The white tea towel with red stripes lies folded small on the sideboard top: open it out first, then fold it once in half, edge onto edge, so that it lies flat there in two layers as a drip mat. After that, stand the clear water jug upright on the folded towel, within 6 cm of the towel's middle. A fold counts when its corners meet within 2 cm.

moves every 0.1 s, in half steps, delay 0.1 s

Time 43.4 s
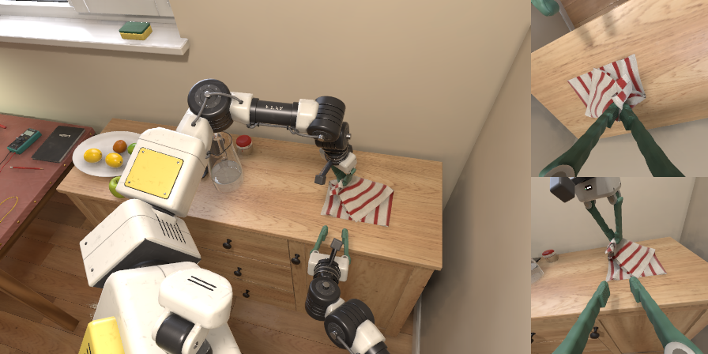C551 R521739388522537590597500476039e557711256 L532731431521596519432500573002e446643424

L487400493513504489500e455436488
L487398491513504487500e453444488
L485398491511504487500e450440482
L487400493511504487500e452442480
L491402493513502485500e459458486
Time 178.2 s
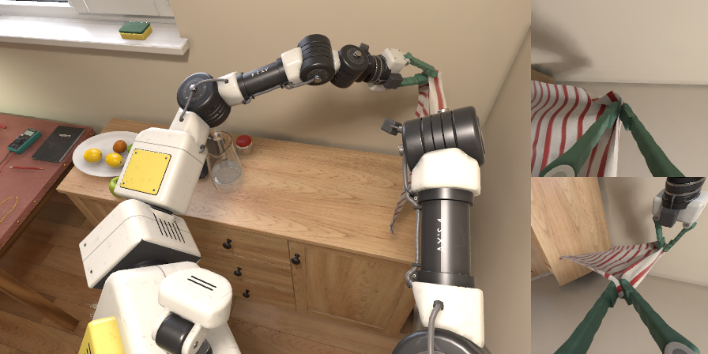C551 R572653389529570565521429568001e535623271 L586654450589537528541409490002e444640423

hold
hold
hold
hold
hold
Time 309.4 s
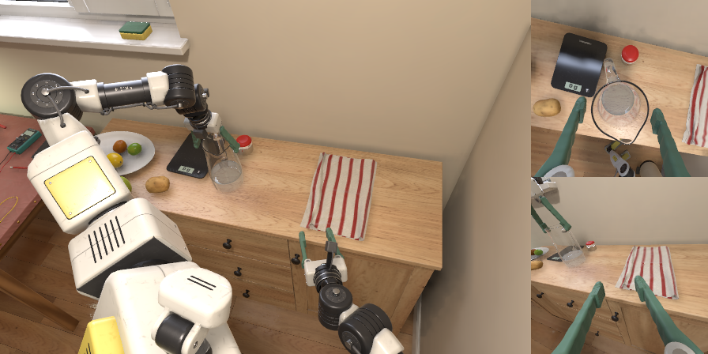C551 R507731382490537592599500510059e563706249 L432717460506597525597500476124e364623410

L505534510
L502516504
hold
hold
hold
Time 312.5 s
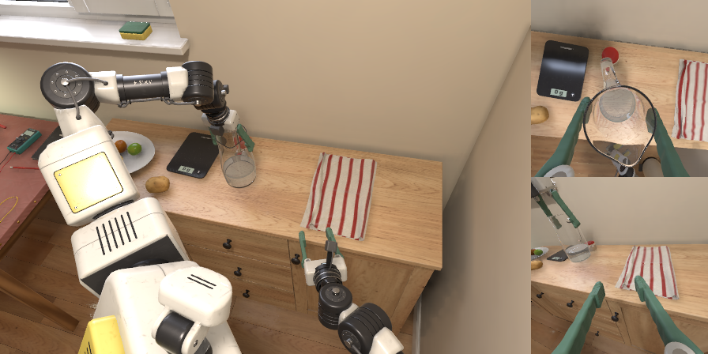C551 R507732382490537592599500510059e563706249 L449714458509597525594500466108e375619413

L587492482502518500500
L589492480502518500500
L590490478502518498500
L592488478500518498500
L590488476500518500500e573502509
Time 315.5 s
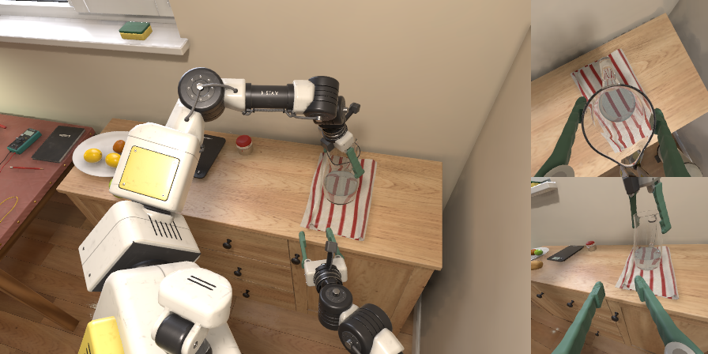C551 R507731382490537592599500510059e563706249 L533724441522596516559500420124e445633419

hold
L494482499
L488460497
L485442493
L485434489
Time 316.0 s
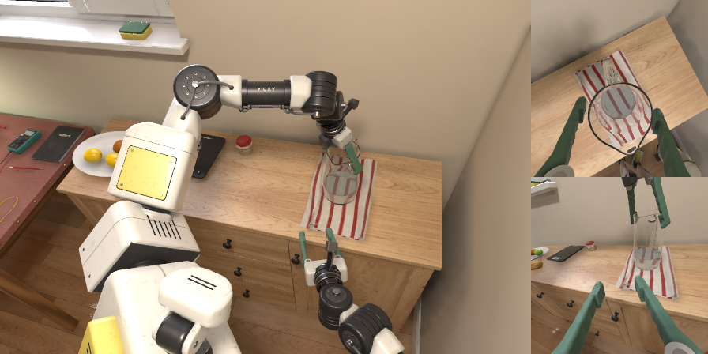C551 R507731382490537592599500511059e563706249 L531718441522596516559500420124e443631419

L487430489
L485434487
L472444484500500500500
L454456482502498498500
L434468478505498493500
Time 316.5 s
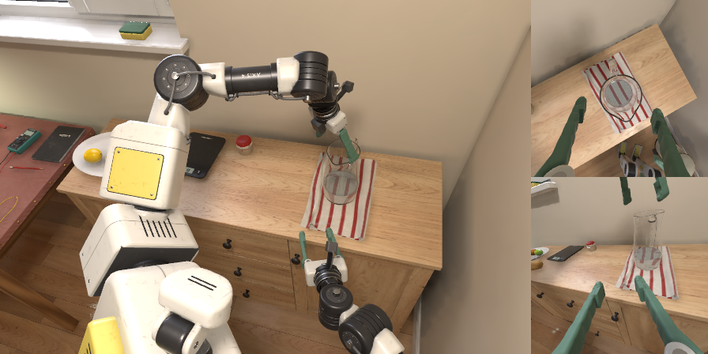C551 R507731382490537592599500511059e563706249 L525701437522596517560500420124e437621416

L419478475505498491500
L411482476505496491500
L410480478505496493500e398484499
L413480476505496493500e400476487
L421480473505496493500e408480482
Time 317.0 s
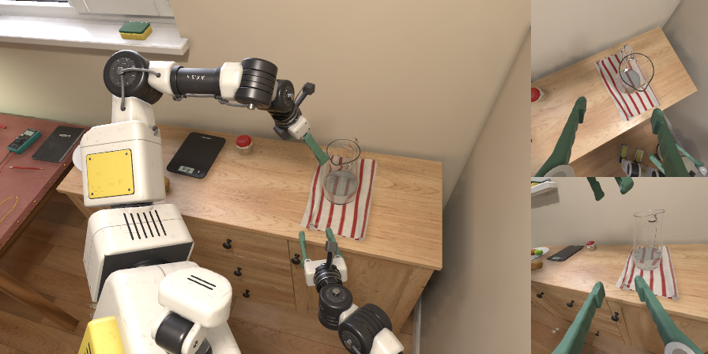C551 R507732382490537592599500511059e563706249 L503694431530592524562500422124e410618419

L438486480506498495500e430488484
L457492486504498498500e451492486
L479496492e475494492
Le494496497
L500500500
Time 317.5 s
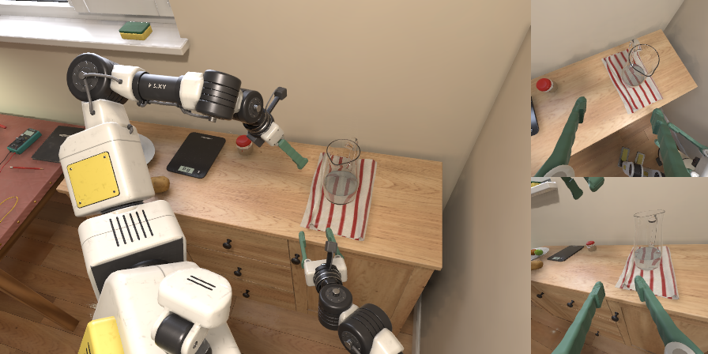C551 R506731382490537592599500511059e563706249 L490691426534590528564500423124e392615416

hold
hold
hold
R500500500
hold
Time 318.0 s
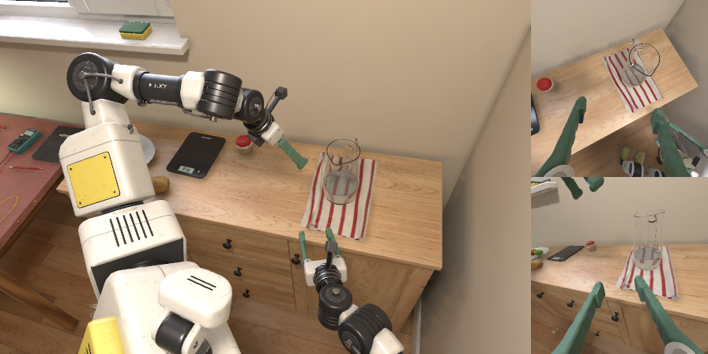C551 R507731382490537592599500511059e563706249 L490691426533590528564500423124e393615415

hold
hold
hold
hold
hold
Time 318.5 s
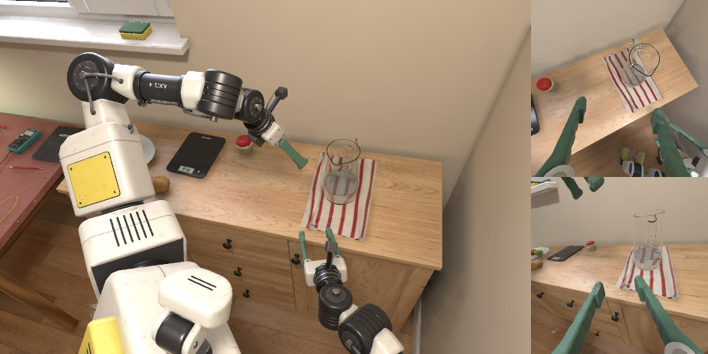C551 R507731382490537592599500510059e563706249 L490691426533590528564500423124e393615415

done
